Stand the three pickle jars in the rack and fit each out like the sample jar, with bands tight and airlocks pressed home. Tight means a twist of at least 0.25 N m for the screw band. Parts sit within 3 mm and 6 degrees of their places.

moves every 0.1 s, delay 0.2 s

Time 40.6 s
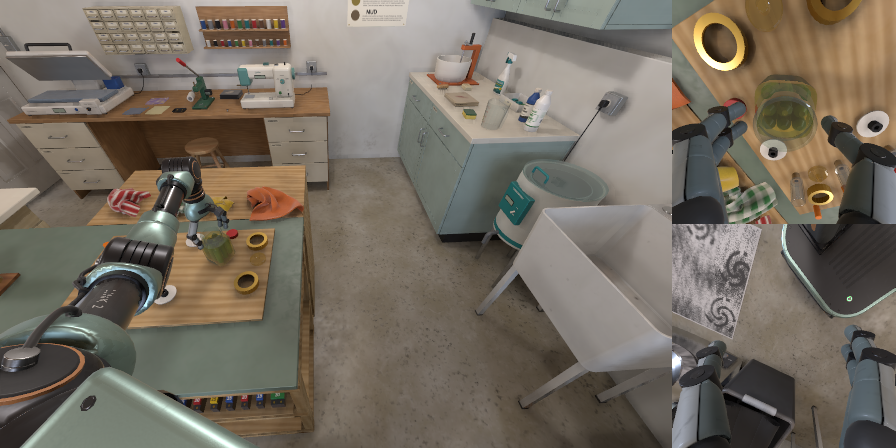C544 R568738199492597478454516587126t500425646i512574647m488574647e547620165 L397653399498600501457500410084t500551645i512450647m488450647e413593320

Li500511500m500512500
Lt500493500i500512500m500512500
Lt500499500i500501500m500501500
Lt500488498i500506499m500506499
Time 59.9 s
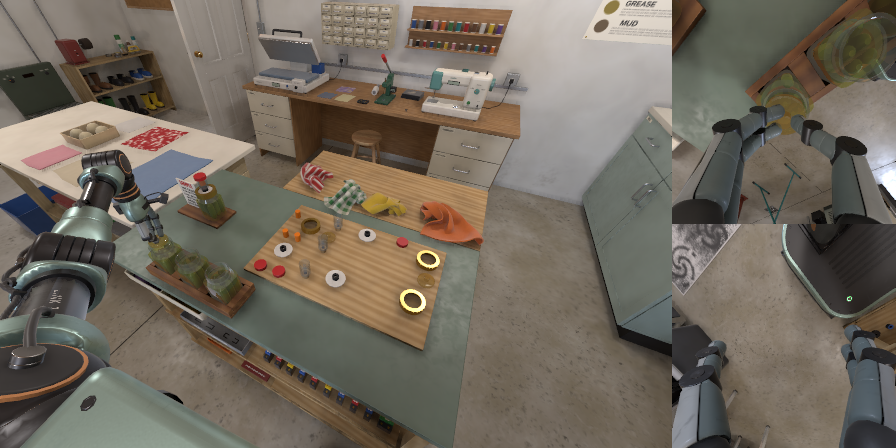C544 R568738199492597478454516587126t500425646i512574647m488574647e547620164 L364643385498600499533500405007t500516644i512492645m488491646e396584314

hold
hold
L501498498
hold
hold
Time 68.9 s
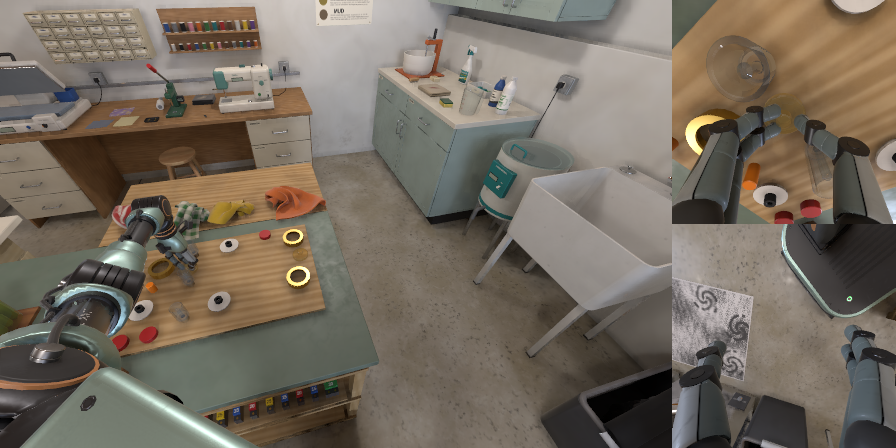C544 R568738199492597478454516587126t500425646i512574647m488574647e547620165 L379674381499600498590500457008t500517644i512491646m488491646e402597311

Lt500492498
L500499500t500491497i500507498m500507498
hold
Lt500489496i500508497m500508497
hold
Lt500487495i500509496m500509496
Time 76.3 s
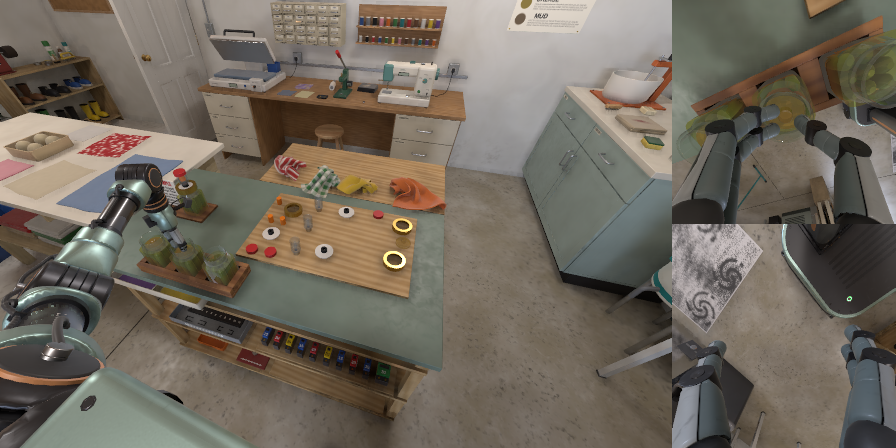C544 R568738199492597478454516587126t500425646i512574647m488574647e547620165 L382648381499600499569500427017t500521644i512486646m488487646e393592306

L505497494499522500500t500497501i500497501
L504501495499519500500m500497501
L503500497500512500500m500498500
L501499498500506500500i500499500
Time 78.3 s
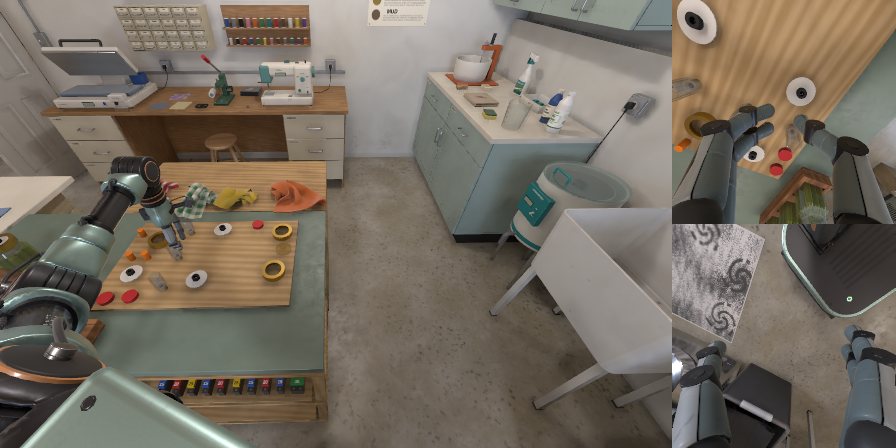C544 R568738199492597478454516587126t500425646i512574647m488574647e547620164 L382643379498600498540499408020t500519645i512482647m488481647e390591304

B524461456
B520469464
B514479476
B508488486
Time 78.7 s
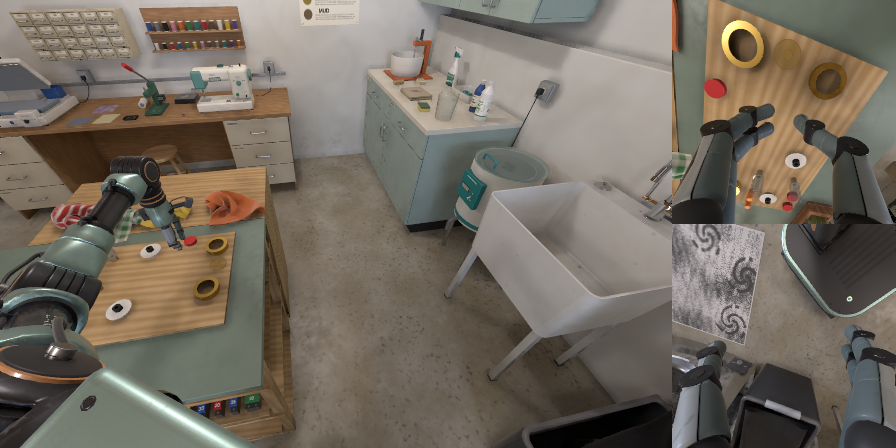C544 R567738199491597478454516587126t500425646i512574647m488574647e545620164 L382643379497600498540499408020t500519645i512482647m488481647e388591303

hold
hold
hold
hold
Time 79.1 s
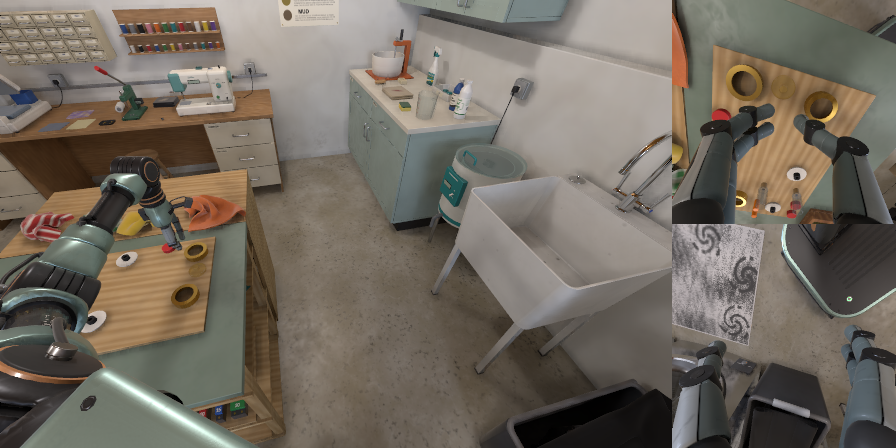C544 R568738199492597478454516587126t500425646i512574647m488574647e547620164 L382643379498600498540499408020t500519645i512482647m488481647e390591304

hold
hold
hold
hold
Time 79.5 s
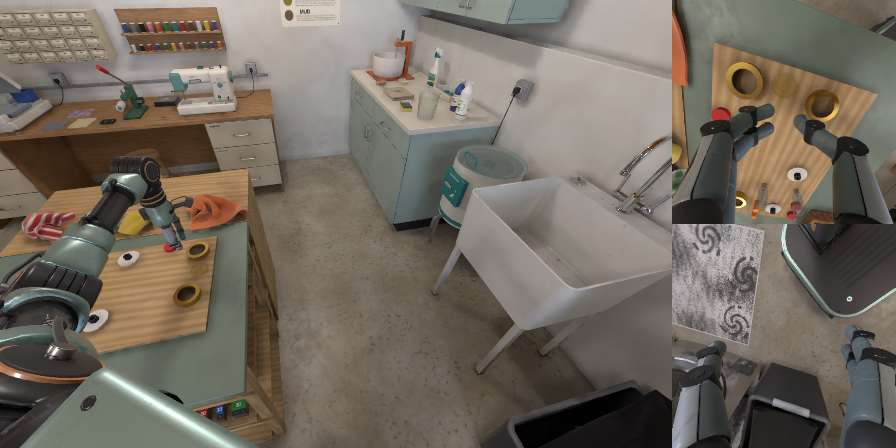C544 R568738199492597478454516587126t500425646i512574647m488574647e547620165 L382643380498600498540499408020t500519645i512482647m488481647e390591304

hold
hold
L503513499t500504500i500496500m500496500
L505529500t500505500i500495500m500495500
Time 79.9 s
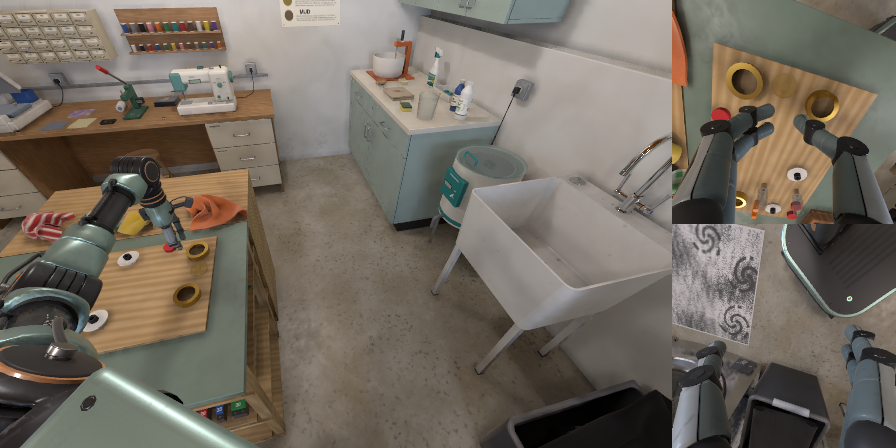C544 R568738199492597478454516587126t500425646i512574647m488574647e548620165 L383644380498600498540499408020t500519645i512482647m488481647e391591304

L506543500
L505546500
L504544499501500500500
L503536499
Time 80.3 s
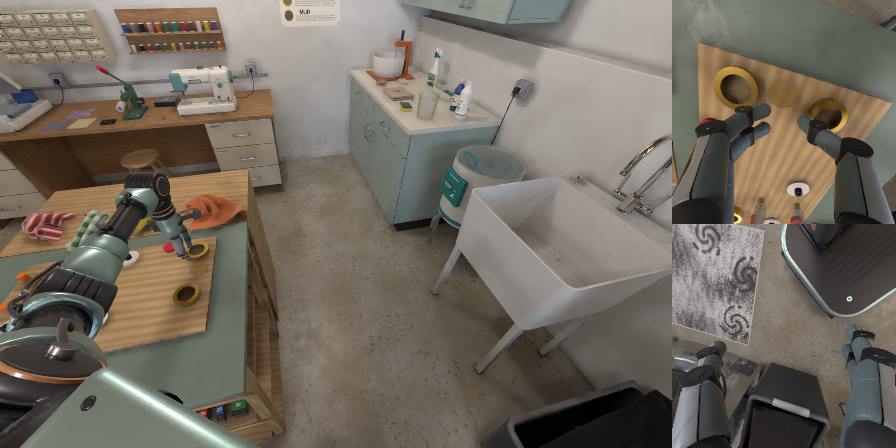C544 R568738199492597478454516587126t500425646i512574647m488574647e547620165 L384660380498600498540499408030t500524645i512477647m488477647e396597305

L502526500
L501519500
L501509499
hold
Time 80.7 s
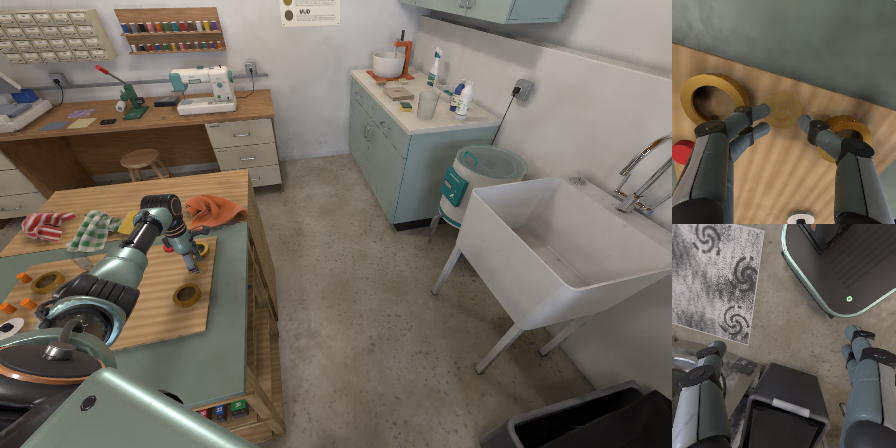C544 R568738199492597478454516587126t500425646i512574647m488574647e547620165 L385673380499600499540499408030t500524645i512477647m488477647e401601306

hold
L500499499t500496500i500504500m500504500
Lt500495500i500505500m500505500
Lt500495500i500505500m500505500
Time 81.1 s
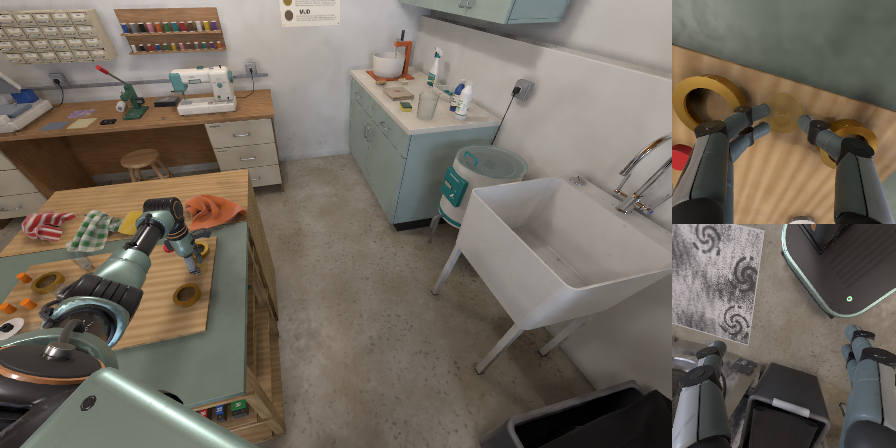C544 R568738199492597478454516587126t500425646i512574647m488574647e547620165 L385673380498600499540500408029t500523645i512478646m488477647e401601306

Lt500495500i500505500m500505500
Lt500501500i500505500m500505500
Lt500501500i500505500m500505500
Li500505500m500505500
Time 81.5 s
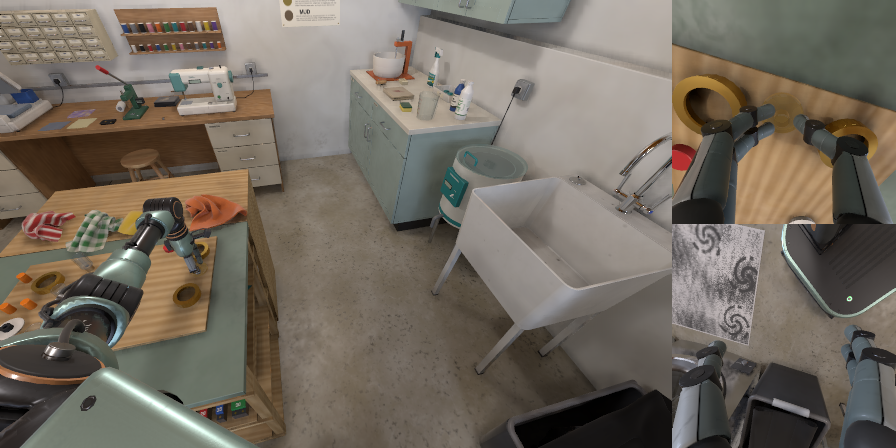C544 R568738199492597478454516587126t500425646i512574647m488574647e547620165 L385673380498600499540500408018t500519646i512484647m488484647e401601306

Li500501500m500505500
Li500499500m500505500
Lm500502500
Lt500494498i500505498m500504498
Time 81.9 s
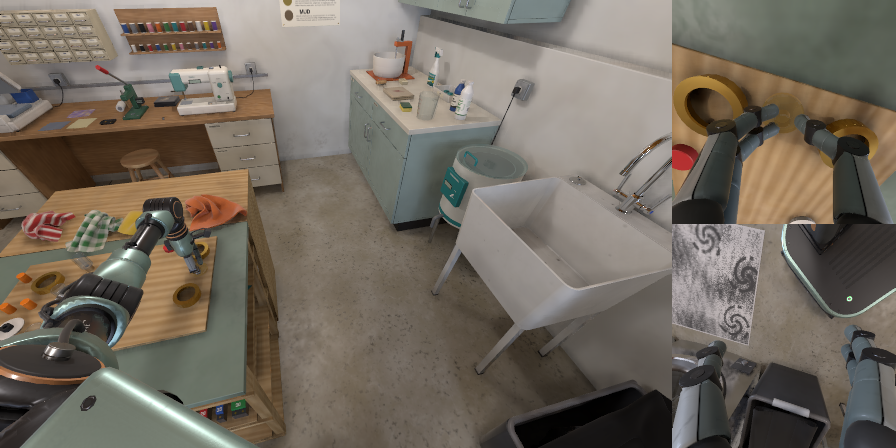C544 R568738199492597478454516587126t500425646i512574647m488574647e547620165 L385673380498600499540500408016t500520646i512486647m488488647e401601306

Lt500490496i500509497m500506497
Lt500491497
Lt500495499i500504499m500503499
Lt500494499i500505499m500503499
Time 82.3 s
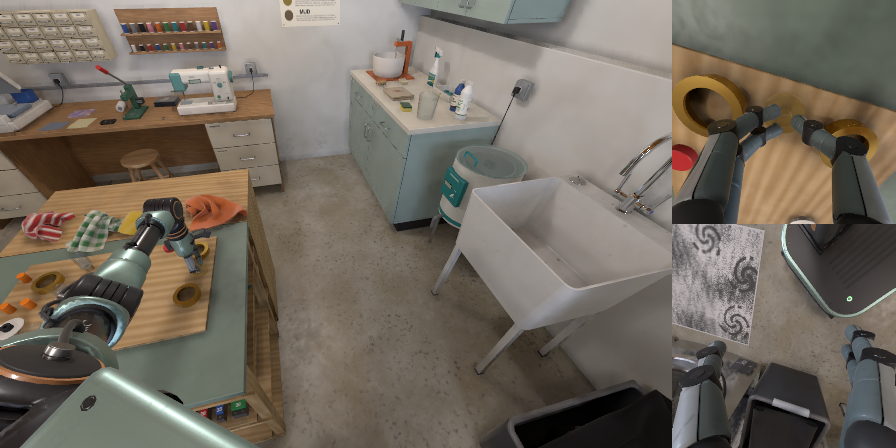C544 R568738199492597478454516587126t500425646i512574647m488574647e547620165 L385674380498600499540500408008t500516644i512489646m488492645e401601306

Lt500493498i500507498m500504499
Lt500493497m500505498
Lt500491497i500509497m500507498
hold
L504490497500501500500i500509497
L510475493500502500500t500489496i500510497
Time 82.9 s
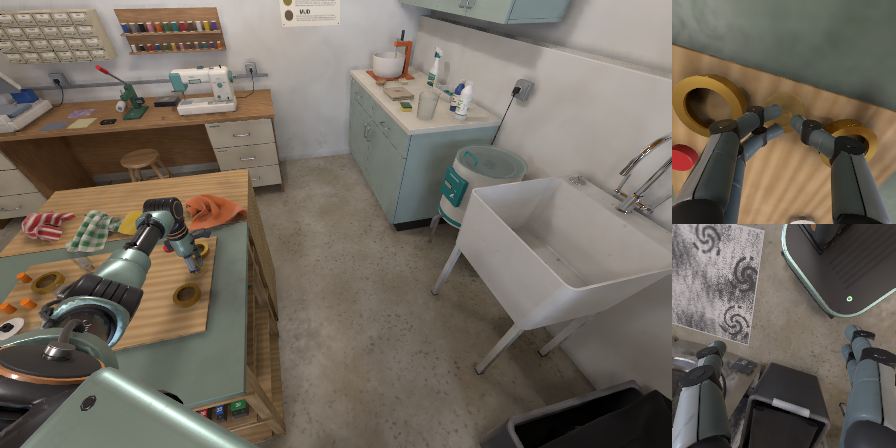C544 R568738199492597478454516587126t500425646i512574647m488574647e547620165 L385674380498600499540500408007t500516645i512489646m488493646e401601306

L518467485500503500500i500510496m500507497
L529467476500505500500t500488495i500511495
L537470471500507500500t500487494i500513494m500509496
L543468466500508499500
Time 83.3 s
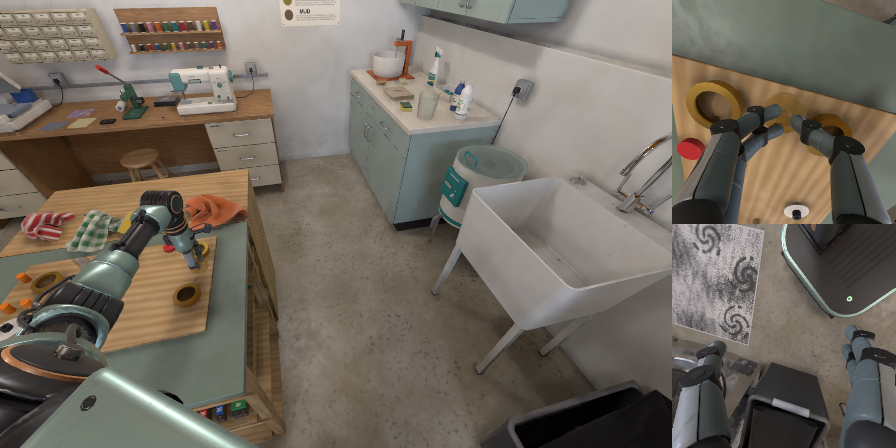C544 R568738199492597478454516587126t500425646i512574647m488574647e547620164 L390664376498600499537500407007t500515645i512489647m488493646e395601301

L547466464499509499500i500512495
L548465463499509499500
L546466464499508499500
L539471469499507499500
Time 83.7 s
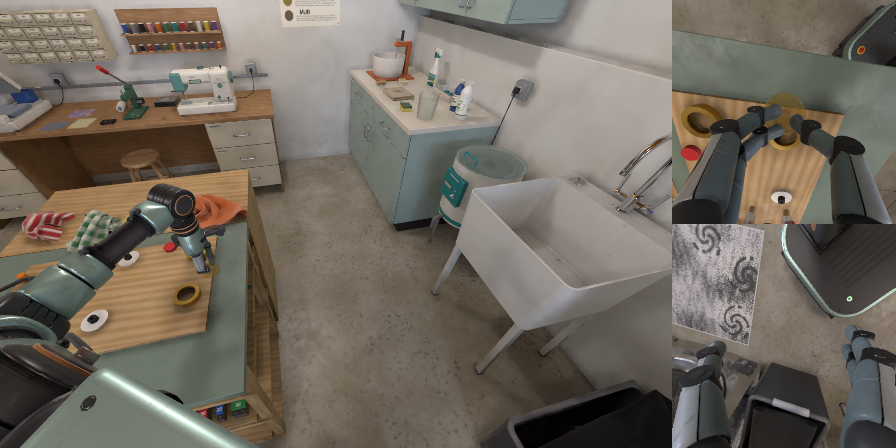C544 R568738199492597478454516587126t500425646i512574647m488574647e547620165 L410649361498600500524501403006t500515645i512490646m488493646e381591291

L530477476499505499500
L517486486499503499500
hold
L501499500
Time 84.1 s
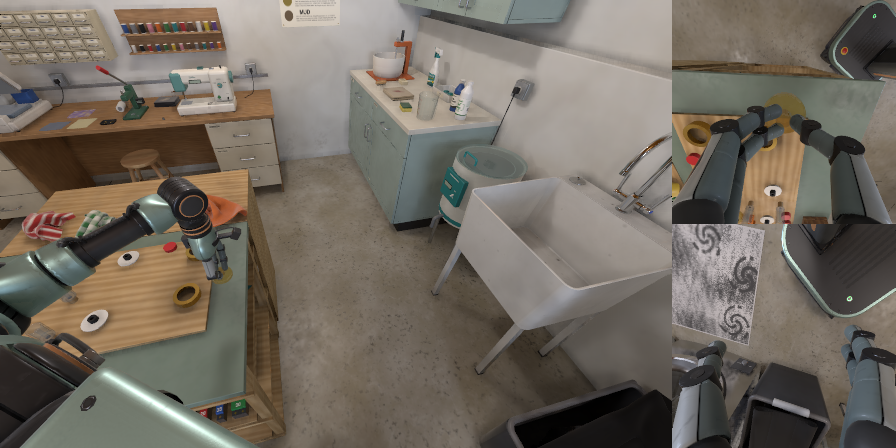C544 R568738200492597478454516587126t500425646i512574647m488574647e547620165 L422640351498600500516500401006t500515645i512490646m488493646e377583291

L501499500
hold
hold
hold
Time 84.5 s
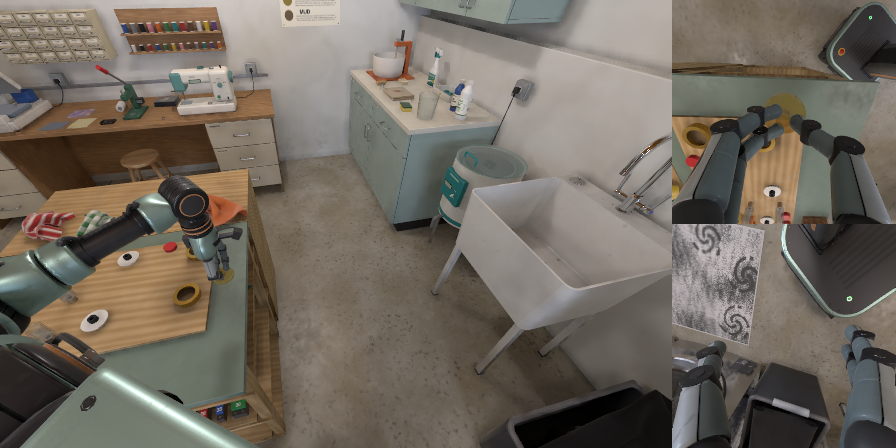C544 R568738200492597478454516587126t500425646i512574647m488574647e547620165 L422640351498600499516500401006t500515645i512490646m488493646e377583291

hold
L501499500
hold
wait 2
B499502502
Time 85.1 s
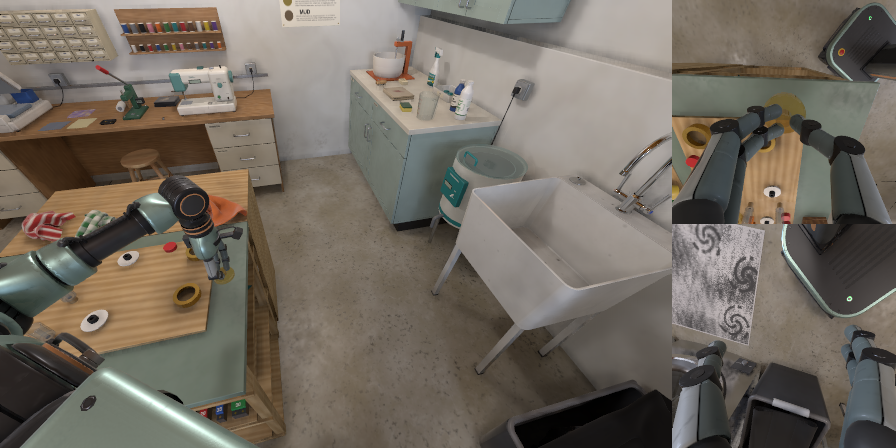C544 R568738199492597478454516587126t500425646i512574647m488574647e547620165 L422640351499600499516500401006t500515645i512490646m488493646e377584291

B498509509
B495520520
B492531531
Li500513495 B489540540
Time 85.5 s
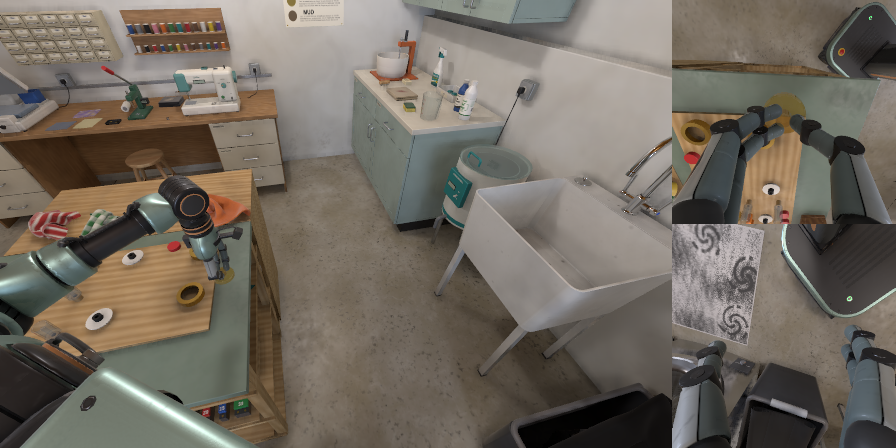C544 R566739200491597478454516587126t500425646i512574647m488574647e545620165 L422639351498600499516500401006t500515645i512490646m488493646e375584291

B486549548
B484555555
B482560561
B481563565
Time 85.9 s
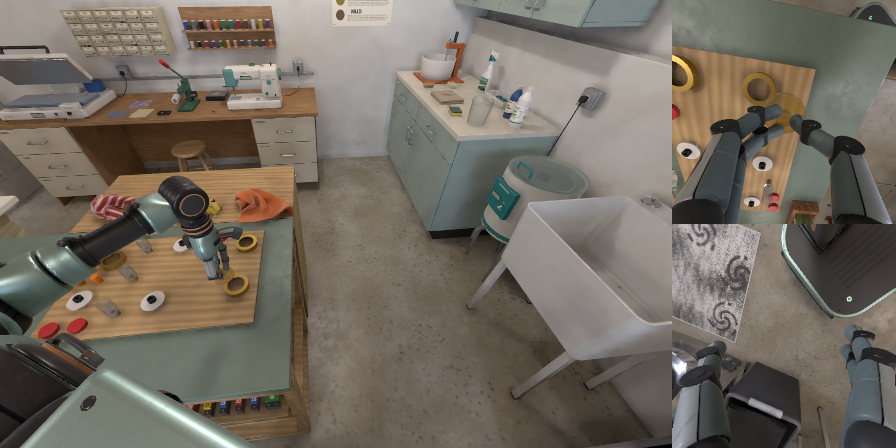C544 R568738199492597478454516587126t500425646i512574647m488574647e547620164 L422640351498600499516499401006t500515645i512490646m488493646e377584290

B480566567
B480566567
B480564565
B481561563
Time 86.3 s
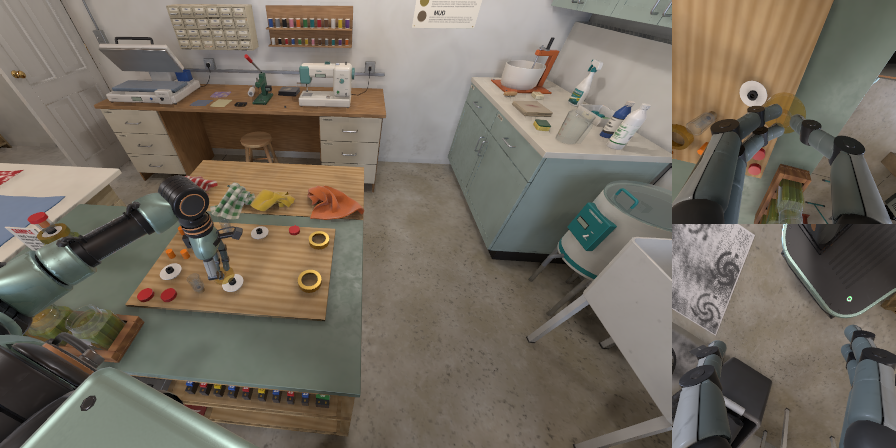C544 R568738199492597478454516587126t500425646i512574647m488574647e550620162 L422640351499600499516499401006t500515645i512490646m488493646e382584292

B483555557
B486549550
Li500514494m500508497 B488542543
L503498499500500501500 B491533533
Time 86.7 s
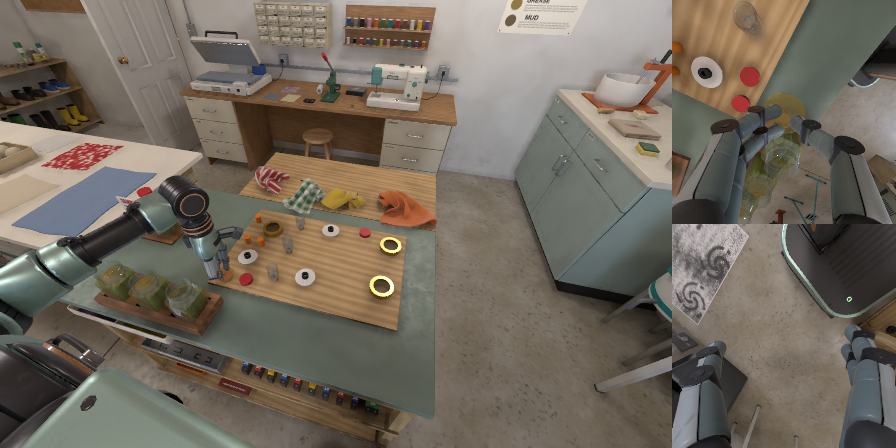C544 R569738199492597478454516587126t500425646i512574647m488574647e550620163 L423640351499600499516499401006t500515645i512490646m488493646e383584292

B494523523
B497512512
hold
hold
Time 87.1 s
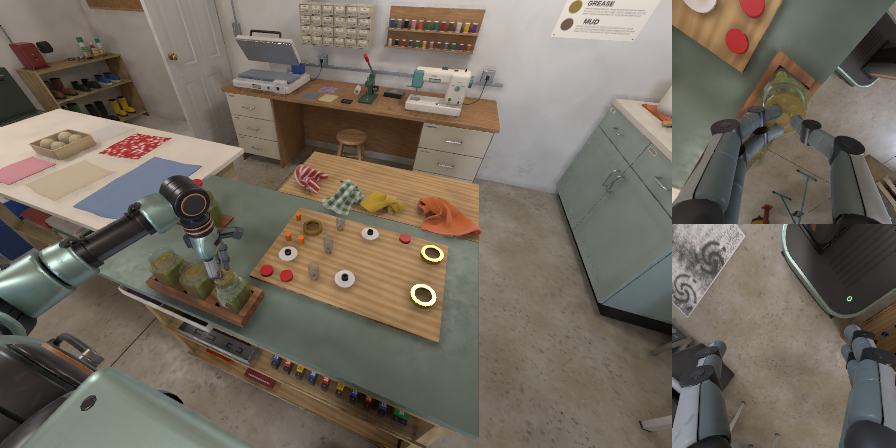C544 R569738199492597478454516587126t500425646i512574647m488574647e550620164 L424640351499600499516499401006t500515645i512490646m488493646e380585291

hold
hold
hold
hold
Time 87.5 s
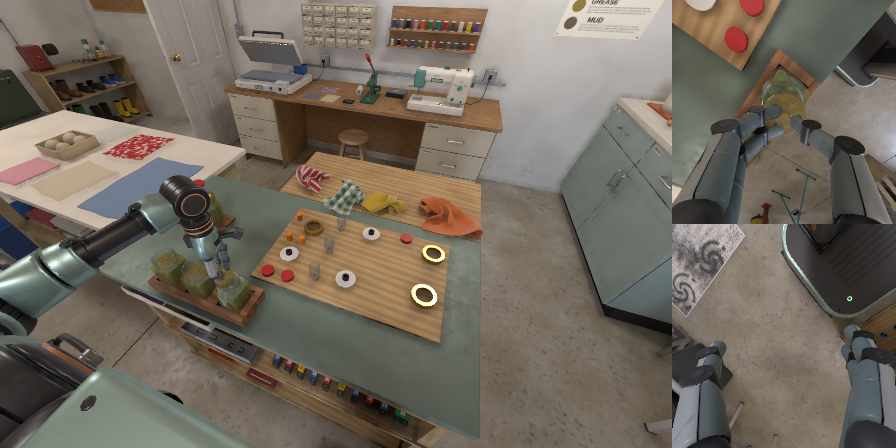C544 R568738200492597478454516587126t500425646i512574647m488574647e547620165 L422640351498600499516500401006t500515645i512490646m488493646e377585291

hold
hold
hold
L502504500
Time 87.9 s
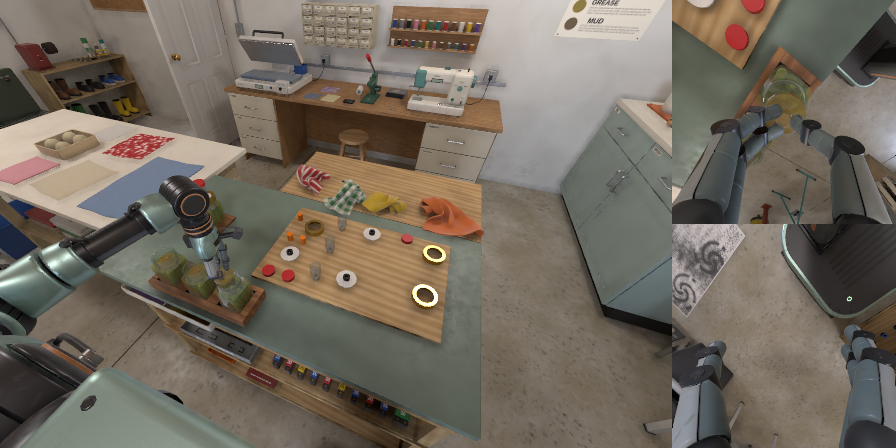C544 R568738199492597478454516587126t500425646i512574647m488574647e548620165 L423640351498600499516499401006t500515645i512490646m488493646e378585291

L503509501
L503507501500501500500
hold
hold
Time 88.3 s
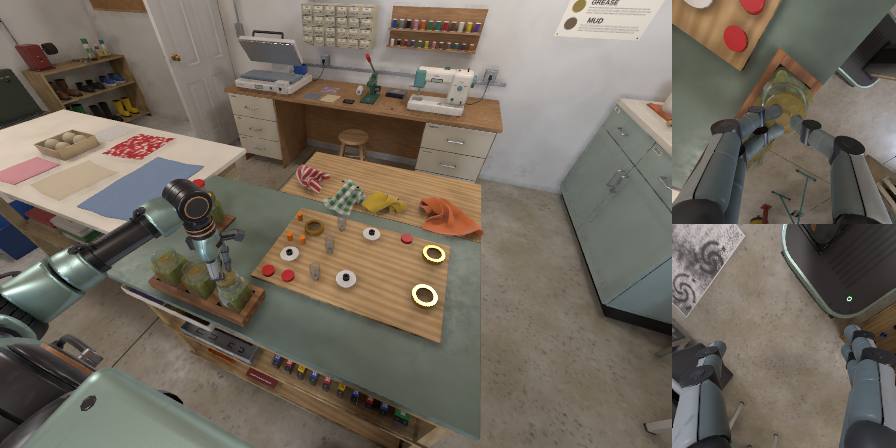C544 R568738200492597478454516587126t500425646i512574647m488574647e547620165 L423642351498600499516499401006t500515645i512490646m488493646e380589290

hold
hold
L501506499
L501513498
L501516498
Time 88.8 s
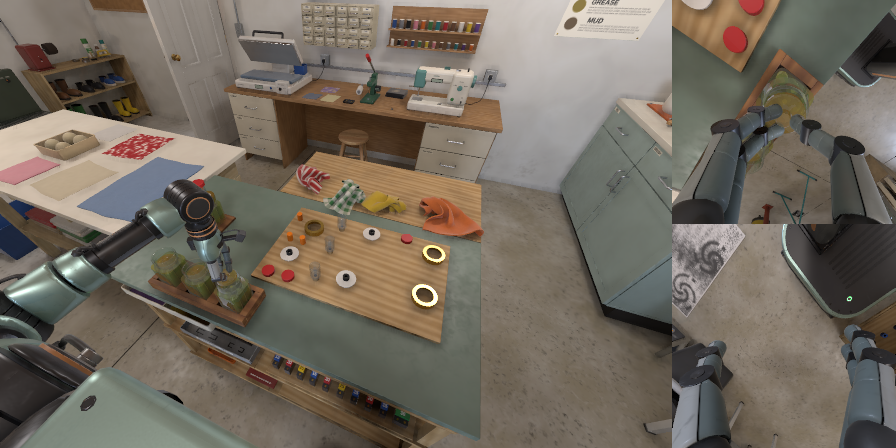C544 R568738200492597478454516587126t500425646i512574647m488574647e547620165 L423643352498600499515500401006t500515645i512490646m488493646e381591290

L501515499
L501509500
L501502499
hold
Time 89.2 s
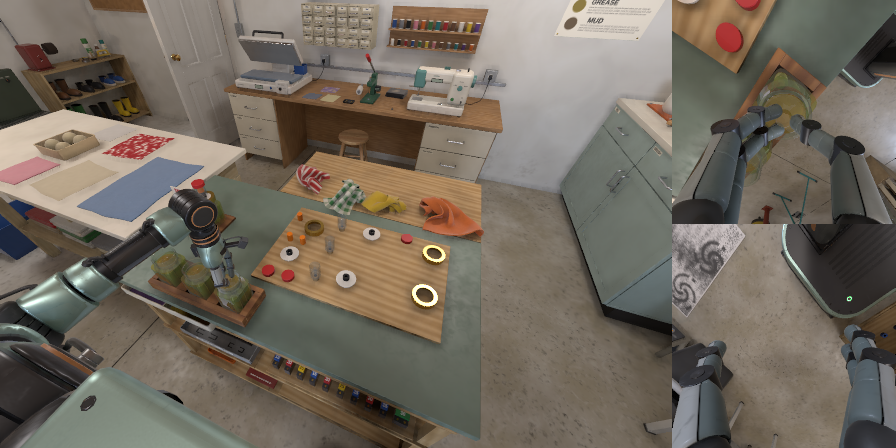C544 R568738199492597478454516587126t500425646i512574647m488574647e547620165 L424650351498600499515499401006t500515645i512490646m488493646e383597288

Lt500488495i500514493m500507497
Lt500491497i500511495m500505498
Lt500497499i500504498m500502499
Lt500501500i500499500m500499500
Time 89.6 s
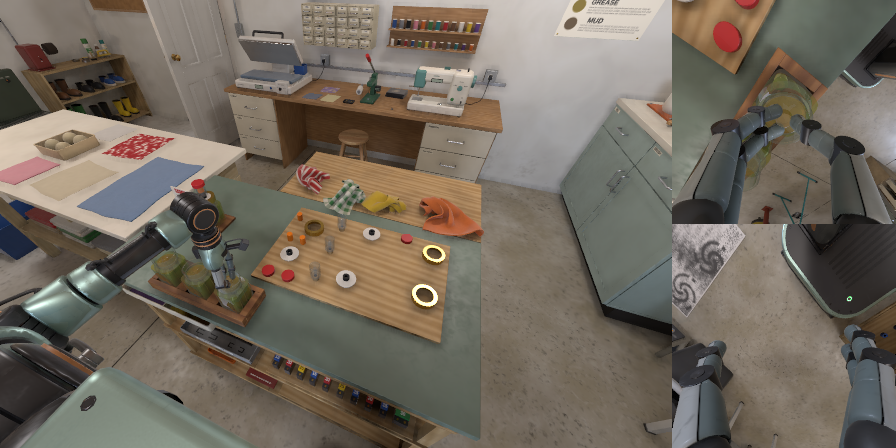C544 R568738199492597478454516587126t500425646i512574647m488574647e547620165 L424650351498600499515499401006t500515645i512490646m488493646e383597288

Lt500502499i500498500m500498500
Lt500503499i500497500m500496500
Lt500504500i500495500m500495500
hold
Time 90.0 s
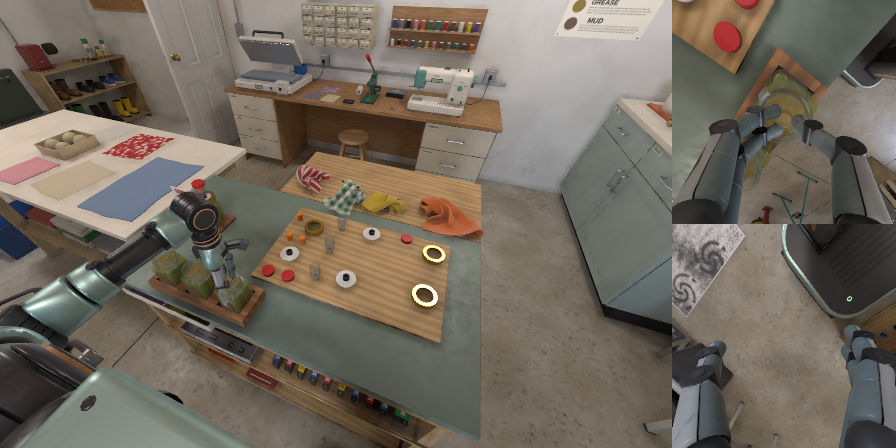C544 R568738200492597478454516587126t500425646i512574647m488574647e547620165 L424650351498600499515500401010t500517644i512489646m488492646e383596288

Lt500504501i500495501m500497500
L500498500t500505501i500494501m500497500
L501484503
L502472509t500505501i500494501
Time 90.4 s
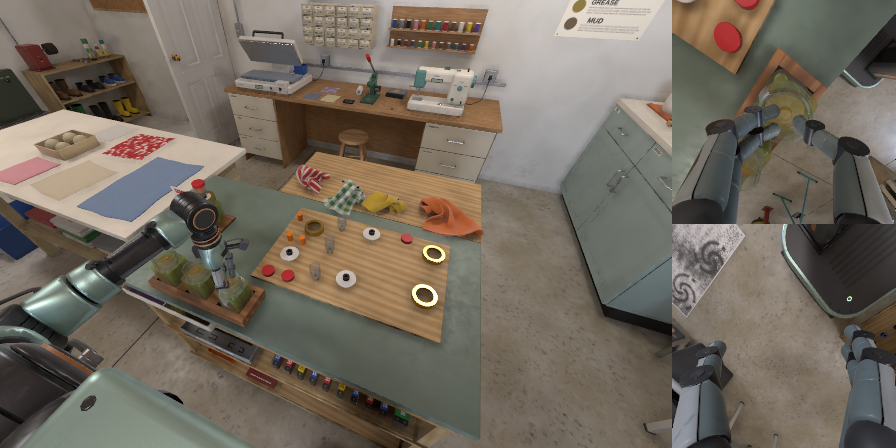C544 R568738200492597478454516587126t500425646i512574647m488574647e547620165 L424649351498600499515500401014t500519644i512487646m488488646e383596289

L506478521501500501500t500501501m500495501
L511494532t500497500i500499500
L518506538500499500500
L529514542
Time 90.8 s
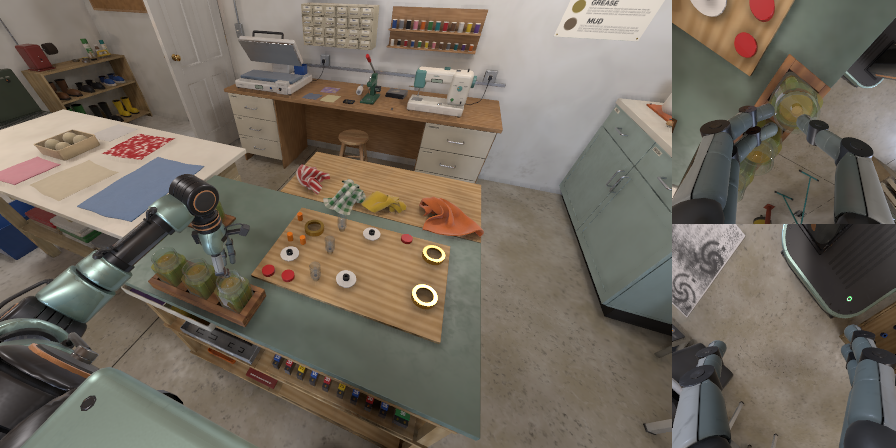C544 R568738200492597478454516587126t500425646i512574647m488574647e548620165 L425642358498600500515500401022t500523645i512481647m488484646e387598293

L537519542t500499500m500499500
L541520543
L541520543
L540521541
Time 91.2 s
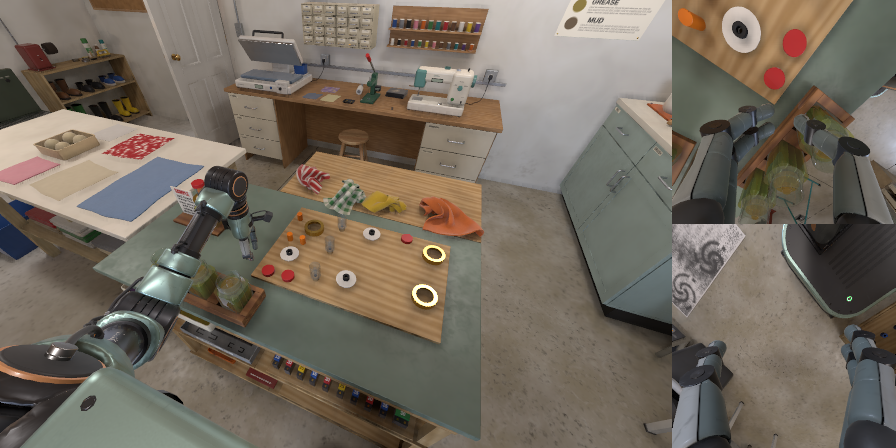C544 R568738199492597478454516587126t500425646i512574647m488574647e547620165 L440649378499600499516499401021t500520645i512481647m488482647e421613308

L538520538
L531516532
L522511523
L510505511
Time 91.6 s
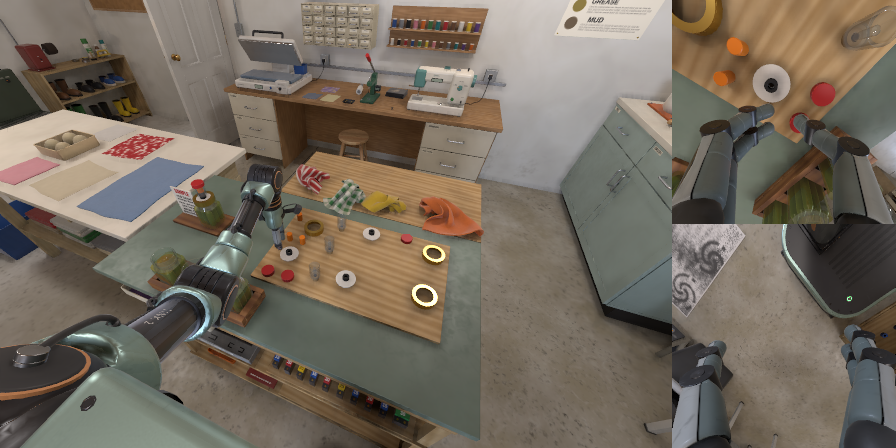C544 R568738199492597478454516587126t500425646i512574647m488574647e547620164 L455657393498600499516499401021t500519645i512481647m488482647e443606319

hold
hold
hold
hold
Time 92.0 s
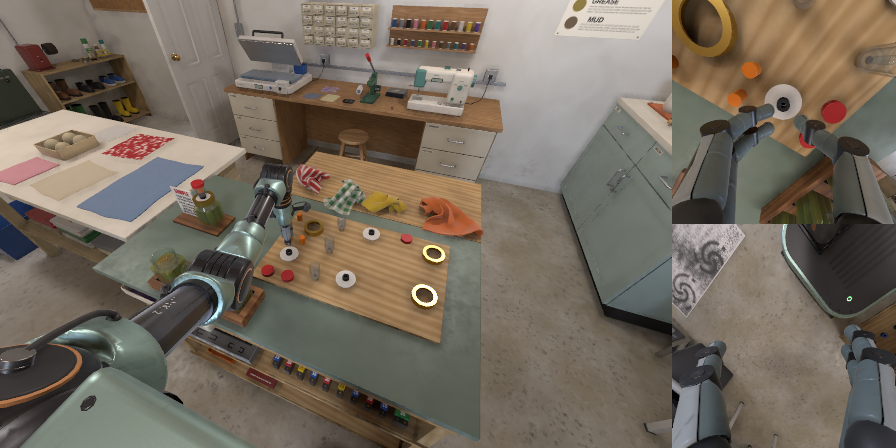C544 R568738199492597478454516587126t500425646i512574647m488574647e547620164 L458659397498600500516500401021t500519645i512481647m488482647e446603321

hold
L500500499
L499500499
hold
hold
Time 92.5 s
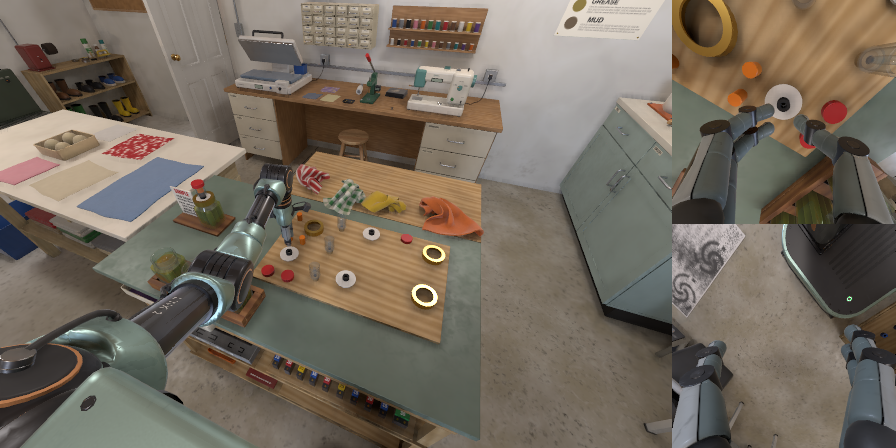C544 R568738199492597478454516587126t500425646i512574647m488574647e547620164 L458659397498600500516500401021t500519645i512481647m488482647e446603321

hold
L498511498t500506500i500494500m500494500
L497524497500501500500
L497528497m500495500
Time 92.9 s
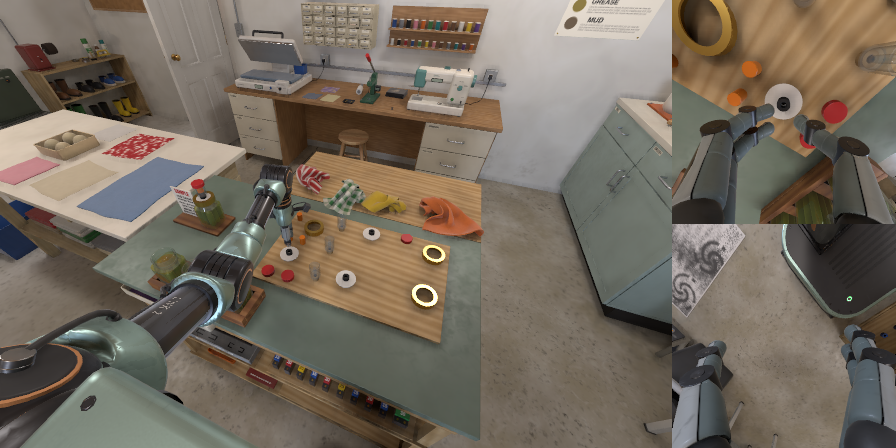C544 R568738199492597478454516587126t500425646i512574647m488574647e547620165 L457661397498600500516500401023t500521645i512480647m488481647e446603321

L498526498
L500520499500500500500
L500515499
L500507499
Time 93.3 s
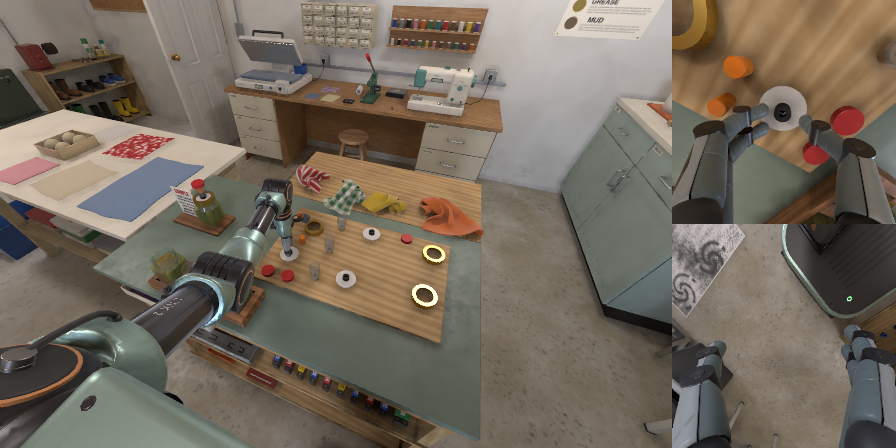C544 R568738199492597478454516587126t500425646i512574647m488574647e547620164 L456672396498600499515500401032t500525645i512476647m488476647e447603321

hold
hold
Lt500493500i500508500m500508500
L500499499t500489500i500512500m500512500
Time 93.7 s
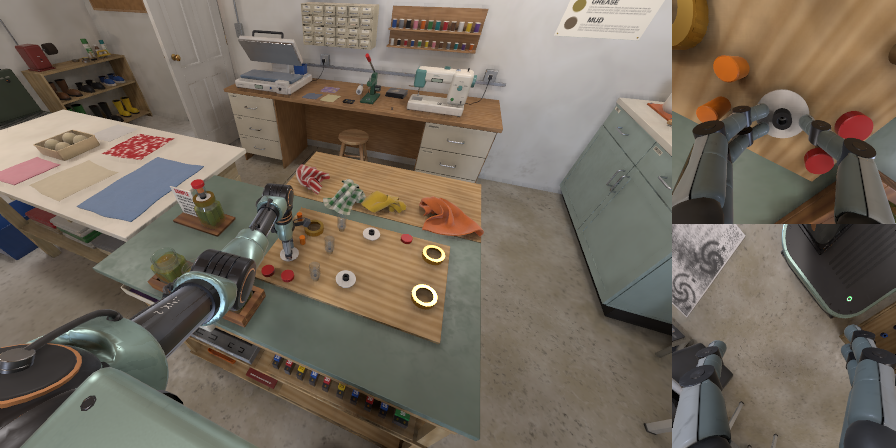C544 R568738199492597478454516587126t500425646i512574647m488574647e547620165 L456674396498600500515500401032t500525645i512476646m488476646e447603321

Lt500489500i500512500m500512500
Lt500499499i500500499m500500499
Lt500496497i500501498m500501498
Lt500491495i500506497m500505497
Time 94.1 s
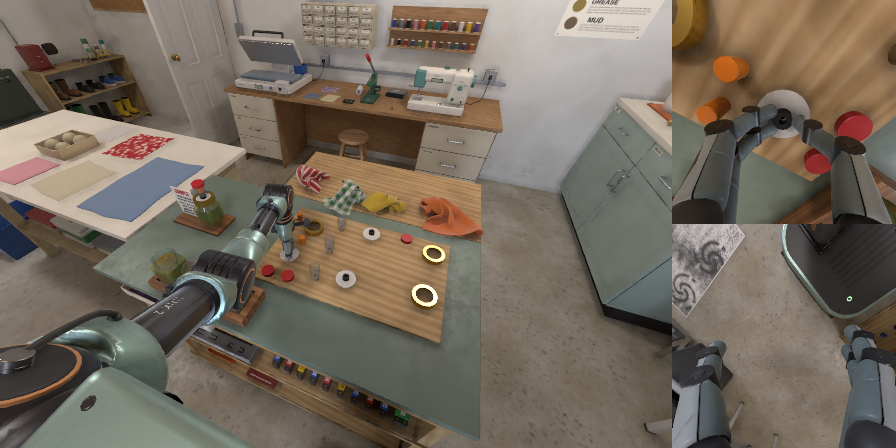C544 R568738199492597478454516587126t500425646i512574647m488574647e547620165 L456674396498600500515500401014t500517646i512485647m488486647e447603321

Lt500492497i500506498m500505498
Li500506498m500506498
hold
hold
